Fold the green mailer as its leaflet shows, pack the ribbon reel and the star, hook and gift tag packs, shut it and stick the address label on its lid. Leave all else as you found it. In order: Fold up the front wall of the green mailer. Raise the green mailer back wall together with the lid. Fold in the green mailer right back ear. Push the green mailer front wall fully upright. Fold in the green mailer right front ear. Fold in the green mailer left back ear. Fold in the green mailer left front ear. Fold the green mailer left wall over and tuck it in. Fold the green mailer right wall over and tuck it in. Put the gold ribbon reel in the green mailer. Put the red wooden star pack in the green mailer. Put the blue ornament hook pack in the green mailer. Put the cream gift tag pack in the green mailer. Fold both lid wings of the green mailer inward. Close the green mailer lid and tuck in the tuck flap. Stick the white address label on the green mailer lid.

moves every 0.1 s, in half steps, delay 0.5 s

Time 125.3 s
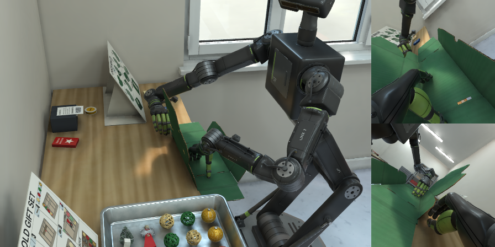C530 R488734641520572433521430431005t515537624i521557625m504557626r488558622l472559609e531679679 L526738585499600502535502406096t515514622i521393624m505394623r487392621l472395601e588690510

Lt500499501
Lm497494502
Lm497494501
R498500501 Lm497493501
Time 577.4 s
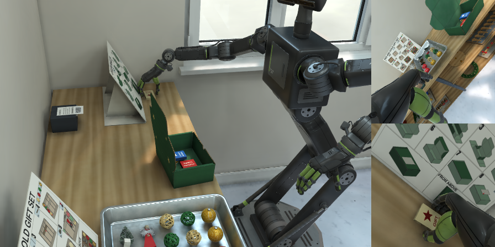C530 R461737741500600500404500473060t515509624i521584625m504584625r487585621l473587609e558680748 L610694500501598482600500501096t515512623i521394624m504394625r487393621l472396602e686611546

hold
hold
hold
hold
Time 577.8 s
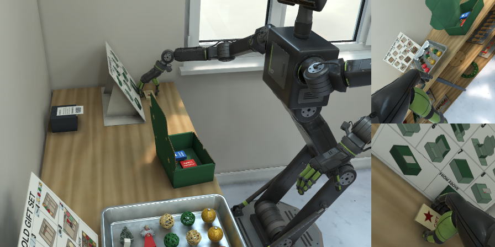C530 R460738741500600500404500473061t515509624i521585625m504584625r487585621l473587609e557680747 L610694500500598482600500501096t515512623i521394624m504394625r487393621l472396602e686611546

Rt500511500i500489500m500490500r500489500l500489500
Rt500512500i500488500m500488500r500488500l500488500
R501500502t500512500i500488500m500488500r500488500l500489500
R501500502t500501500i500499500m500501500r501500500l500497500
Rt500510498i500496499m500502499r501499500l500499500
Rt500518497i500493499m500500499r501499500
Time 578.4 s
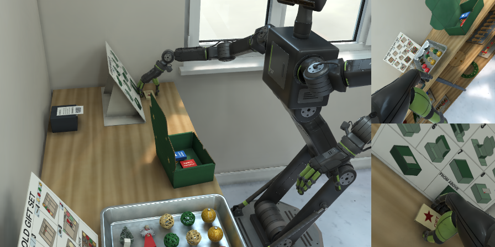C530 R460738741500600500404500473061t515509624i521585625m504585625r487585621l473587609e557680748 L610694500501598482600500501096t515512623i521394624m504394625r487393621l472396602e686611546

Rt500521496i500490498m500496499
Rt500521496i499487498m500493499l500499500
Rl500498500
Rt501520496r500496499
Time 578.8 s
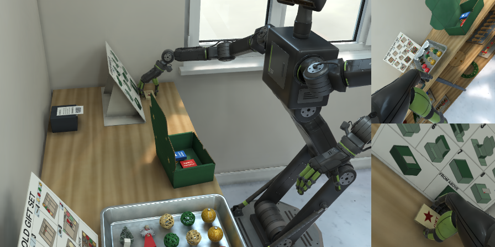C530 R460738741500600500404500473047t516514625i521576626m504577626r487576622l473575609e557680748 L609694500501598482600500501096t515512623i521394624m504394625r487393621l472396602e686611546

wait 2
R506480499
R513458498
R524438486
R535430467
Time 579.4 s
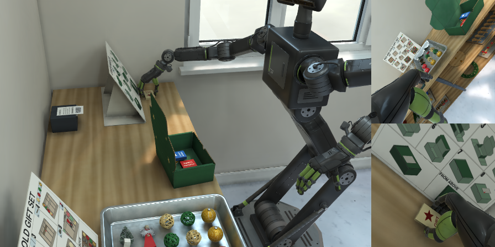C530 R460738741500600500404500473045t515517624i521576625m504577625r488577622l473573609e557680748 L609694500501598482600500501096t515512623i521394624m504394625r487393621l472396602e686611546

R542432445
R543442429499500498500
R540454419
R537464414
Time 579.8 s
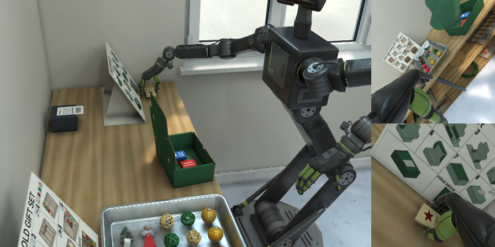C530 R462733741500600500404500473045t516517624i521576625m504576625r488576621l473573609e559678750 L609694500501598482600500501096t515512623i521394624m504394625r487393621l472396602e686611546

R536472410
R533478410
R531480406499498498500
R531484406
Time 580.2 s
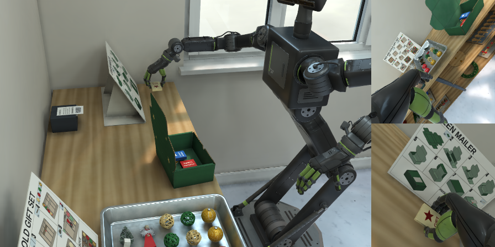C530 R471719728500600500404500473045t516517624i521576625m504576625r488576621l473573609e566672758 L610694500501598482600500501096t515512623i521394624m504394625r487393621l472396602e686611546

R528488405t499521496i500488498
R527488406500498500500
R528488405
R528490405
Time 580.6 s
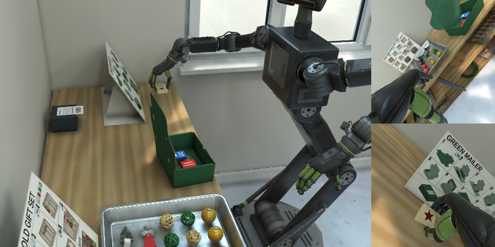C530 R478714712500600500404500473044t516517624i521576625m504576625r488576621l473573609e566672758 L609694500501598482600500501096t515512623i521394624m504394625r487393621l472396602e686611546

R529492402499498498500
R529490402
R529492402500498500500
R529494402
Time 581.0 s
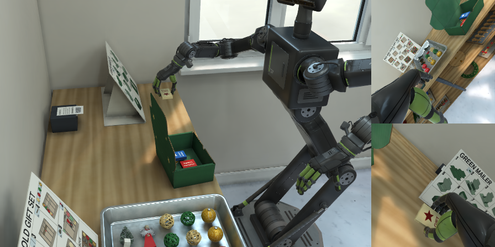C530 R485711688500600500404500472045t515517624i521576625m504576625r488576621l473573609e560678751 L609694500501598482600500501096t515512623i521394624m504394625r487393621l472396602e686611546

R527494402500498500500
R524494405
R525496407500498500500
R525498407e472508418
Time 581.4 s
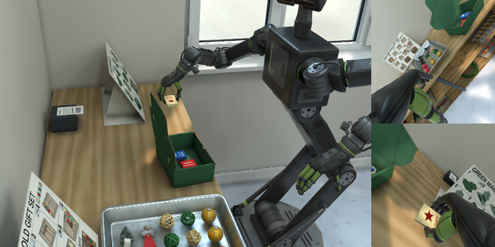C530 R491709670501600500404501471044t515517624i521576625m504576625r488576621l473573609e552686738 L609694499501598482600500501096t515512623i521394624m504394625r487393621l472396602e686611546

R525498407
R524496405500498500500
R521498404
R519500403e483484417
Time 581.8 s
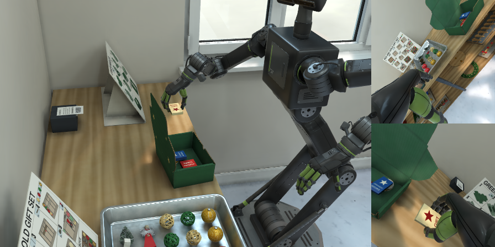C530 R498708646501600500405501470044t515517624i521576625m504576625r488576621l473573609e544691721 L609694499501598482600500501096t515512623i521394624m504394625r487393621l472396602e686611546

R520500402498498501500e470462428
R520500407e474458430
R521498409
R522498410
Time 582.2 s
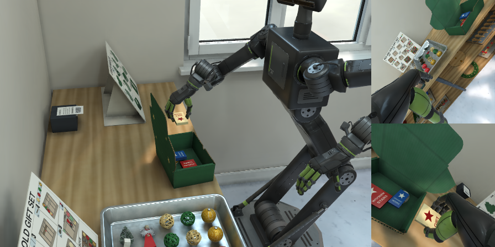C530 R503707624501600501405501469044t515517624i521576625m504576625r488576621l473573609e539693702 L609694499501598482600500501096t515512623i521394624m504394625r487393621l472396602e686611546

R527512410e505480421
R525524416e496464435
R519528436e497464450
R514524457e500474464
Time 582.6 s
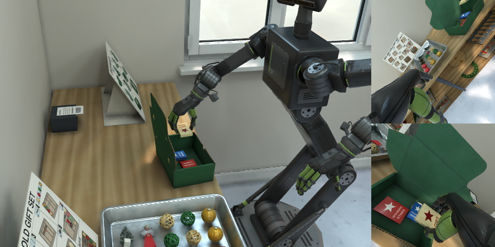C530 R507708603500600501405501469044t515517624i521576625m504576625r488576621l473573609e534687685 L609694499501598482600500501096t515512623i521394624m504394625r487393621l472396602e686611546

R507514479
Rt501521496i500488498r499498500
hold
hold
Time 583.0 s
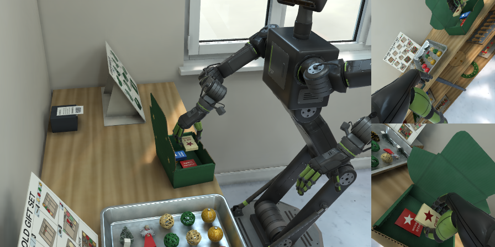C530 R512712584500600501405501468044t515517624i521576625m504576625r488576621l473573609e535682669 L609694499501598482600500501096t515512623i521394624m504394625r487393621l472396602e686611546

R502510504e498498501
R502522504
R502536504500498500500e496496504
R503546501e493492504
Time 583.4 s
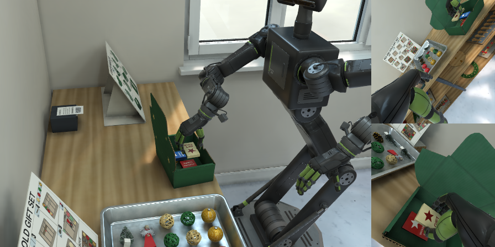C530 R513714580500600501405500469044t515517624i521576626m504576625r487576622l473573609e535678664 L609694499501598482600500501096t515512623i521394624m504394625r487393621l472396602e686611546

R501550502e496496502
R504550503
R504540503498498501500
R504528503
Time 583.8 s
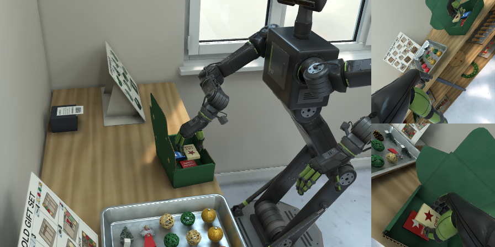C530 R514718580500600500405500468044t515517624i521576626m504576625r487576622l473573609e534679665 L609694499501598482600500501096t515512623i521394624m504394625r487393621l472396602e686611546

R502512504
hold
hold
R499500503
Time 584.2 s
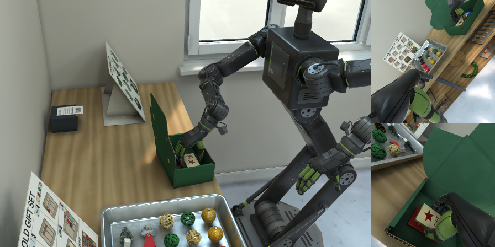C530 R514729580500600500405500467044t515517624i521576626m504576625r487576622l473573609e534679665 L609694499501598482600500501096t515512623i521394624m504394625r487393621l472396602e686611546

R499504503
R498506501
R498508501
R500510500
R500510500502500499500
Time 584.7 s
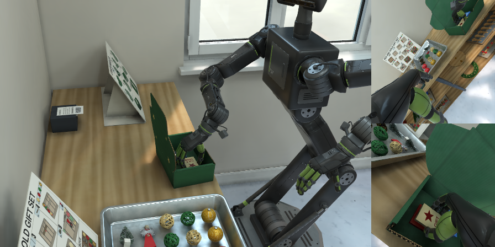C530 R515732580500600500406500467044t515517624i521576626m504576625r487576622l473573609e535681666 L609694499501598482600500501096t515512623i521394624m504394625r487393621l472396602e686611546

R501498502500500500500
hold
hold
hold
